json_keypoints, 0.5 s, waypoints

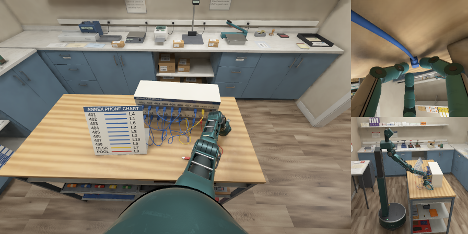R 650 -322 22, 63 -40 -67, 78 32 54, 20, tips 0 -10 153, 25 15 152, -14 8 152. Base. Head 0 50. Camera 107 0 758, 64 0 -77, 0 -100 0
{"arm": {"points": [574.3, -274.6, 102.0, 633.9, -328.9, 10.9, 665.4, -315.8, 32.7], "thumb": [0.0, -10.2, 152.7], "index": [25.5, 14.7, 152.2], "middle": [-13.8, 8.0, 152.5]}, "base": [0.0, 0.0, 0.000], "head": [-0.001, 0.872]}

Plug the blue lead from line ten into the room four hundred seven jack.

{"arm": {"points": [569.9, -279.3, 107.0, 629.4, -333.6, 15.8, 660.9, -320.5, 37.5], "thumb": [0.0, -10.1, 152.7], "index": [25.6, 14.6, 152.1], "middle": [-13.8, 7.7, 152.2]}, "base": [0.1, 0.0, 0.000]}
